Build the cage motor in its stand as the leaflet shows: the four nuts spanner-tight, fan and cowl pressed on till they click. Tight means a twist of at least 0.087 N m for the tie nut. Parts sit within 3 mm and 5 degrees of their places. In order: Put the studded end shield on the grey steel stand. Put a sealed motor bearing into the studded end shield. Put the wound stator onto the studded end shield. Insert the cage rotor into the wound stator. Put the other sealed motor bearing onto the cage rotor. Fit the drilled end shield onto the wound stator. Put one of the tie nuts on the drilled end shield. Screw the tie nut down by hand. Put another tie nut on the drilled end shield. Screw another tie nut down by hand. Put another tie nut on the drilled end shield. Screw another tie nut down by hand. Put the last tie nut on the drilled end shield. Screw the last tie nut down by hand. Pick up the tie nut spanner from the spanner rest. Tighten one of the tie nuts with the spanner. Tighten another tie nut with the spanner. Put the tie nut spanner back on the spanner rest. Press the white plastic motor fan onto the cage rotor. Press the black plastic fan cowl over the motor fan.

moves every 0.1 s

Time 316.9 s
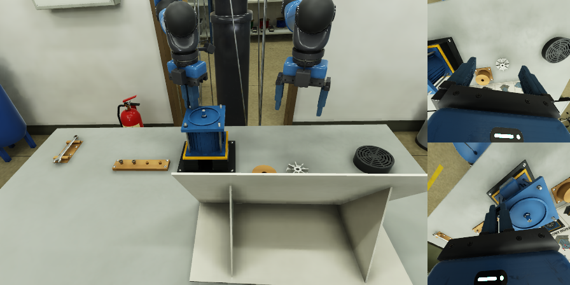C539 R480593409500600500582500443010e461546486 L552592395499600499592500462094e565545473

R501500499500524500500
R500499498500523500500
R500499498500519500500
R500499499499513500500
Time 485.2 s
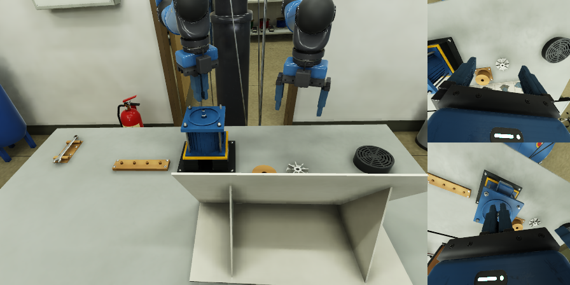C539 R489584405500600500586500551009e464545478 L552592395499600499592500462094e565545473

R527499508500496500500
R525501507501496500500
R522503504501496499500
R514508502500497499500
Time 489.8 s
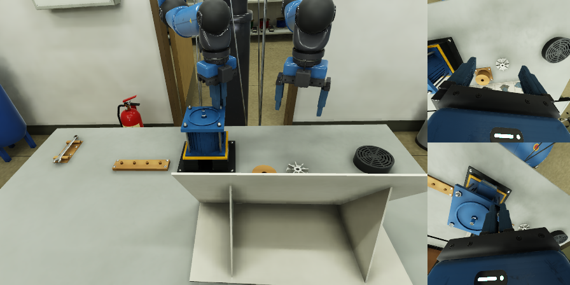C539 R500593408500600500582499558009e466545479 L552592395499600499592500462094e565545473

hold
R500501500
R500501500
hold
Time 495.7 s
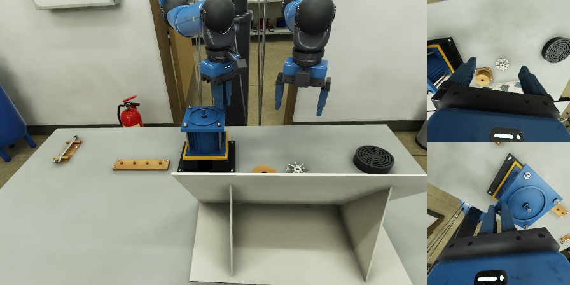C539 R502591404500600500426500433015e468544475 L552592395499600499592500462094e565545473

R502500502500477500500
R501500502500476500500
R501500502500475500500
R501500501500475500500
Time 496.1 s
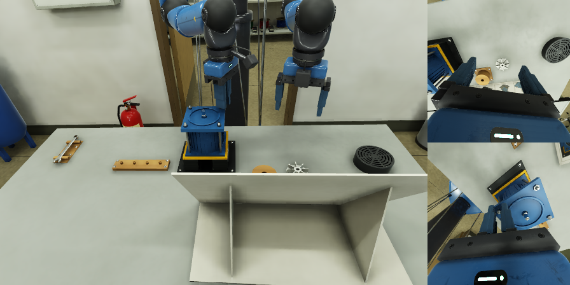C539 R503591405500600500455500411015e468544476 L552592395499600499592500462094e565545473

R500500501500475500500
R500500502500475500500
R500500502500475500500
R500500502500475500500
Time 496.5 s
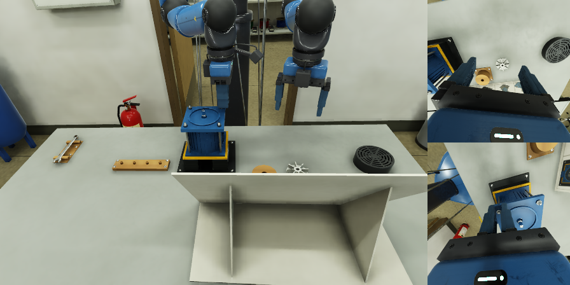C539 R503591405500600500492500400015e468545476 L552592395499600499592500462094e565545473

R500499502500476500500
R500499502500476500500
R500500501500475500500
R500500501500475500500
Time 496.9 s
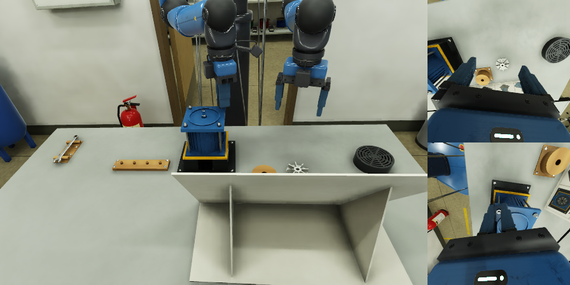C539 R503591406500600500530500405015e468545477 L552592395499600499592500462094e565545473

R499499502500475500500
R499499502500475500500
R499500502500475500500
R499500502500475500500
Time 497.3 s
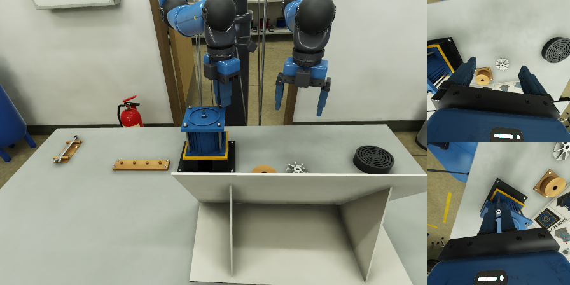C539 R503591407500600499564499423015e467545477 L552592395499600499592500462094e565545473

R498500502500475500500
R498499501500476500500
R498499501500476500500
R498500501500475500500
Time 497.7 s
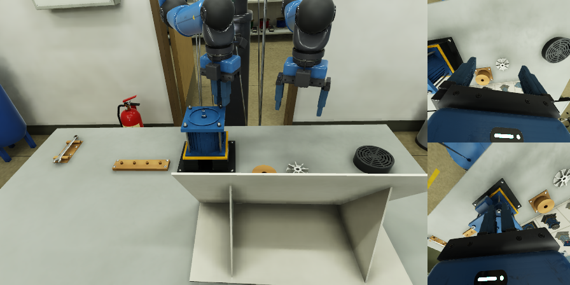C539 R502590407500600500588499452015e467545478 L552592395499600499592500462094e565545473

R498500501500475500500
R499500500500475500500
R499500500500475500500
R498500500500475500500
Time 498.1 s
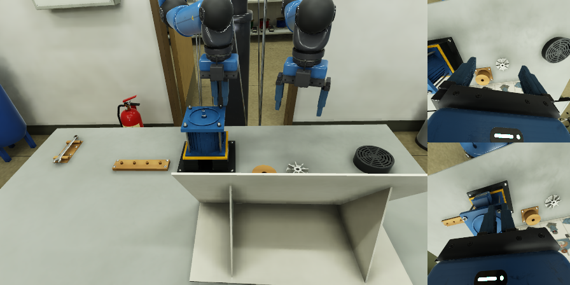C539 R501591408501600500599499485015e467545479 L552592395499600499592500462094e565545473

R498500501500475500500
R498500501500475500500
R498499500500476500500
R499499499500476500500
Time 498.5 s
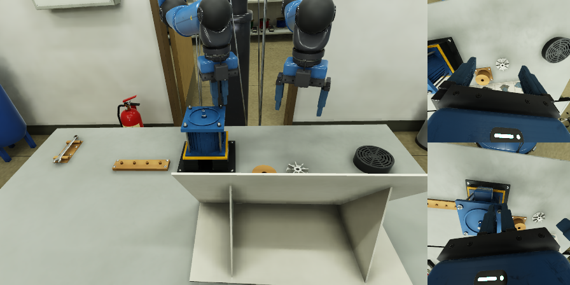C539 R500591408501600500596499527015e466545479 L552592395499600499592500462094e565545473

R499500499500476500500
R499500500500480500500
R499500500500486500500
R499502500500492500500
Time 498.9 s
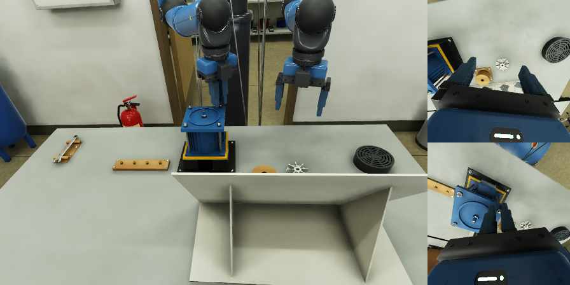C539 R500591408501600500584499555015e466545479 L552592395499600499592500462094e565545473

R500505500500496500500
R500506500
R500505500
hold
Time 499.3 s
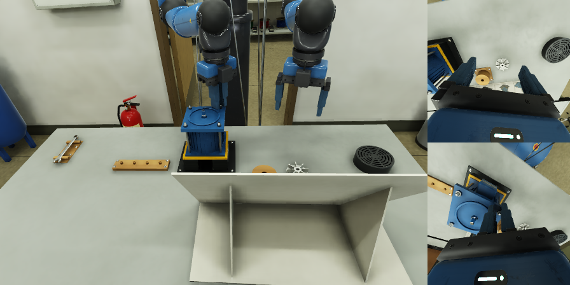C539 R500593407501600500582499558015e466545479 L552592395499600499592500462094e565545473

hold
R500502501500500500497
hold
R500502500
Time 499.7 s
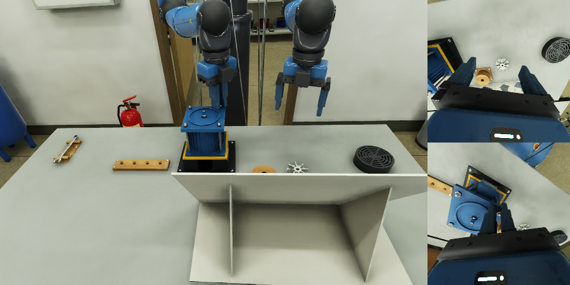C539 R500593408501600500582499558015e466545480 L552592395499600499592500462094e565545473

R500500500501500500497
hold
hold
hold
hold
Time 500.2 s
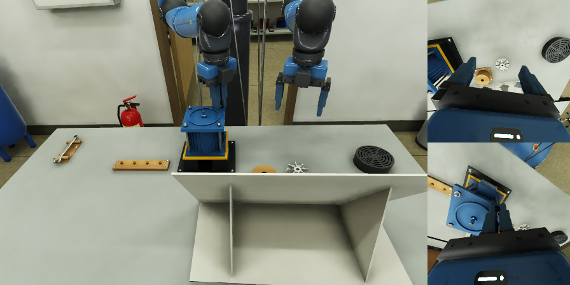C539 R500593407501600501582499558010e466545479 L552592395499600499592500462094e565545473

R500499501499505500496
R501499501499511500497
R501499501500517500500
R501499501500522500500
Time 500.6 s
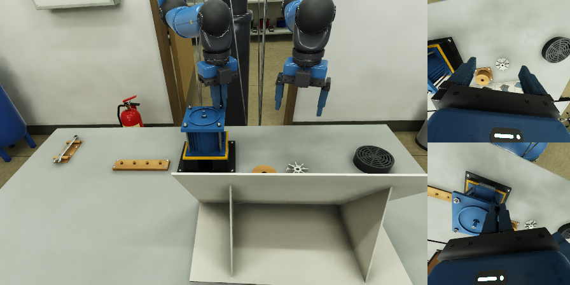C539 R500593408501600500591499540009e466545479 L552592395499600499592500462094e565545473

R502498501500524500500
R502498501500524500500
R502498501500524500500
R502498501500524500500
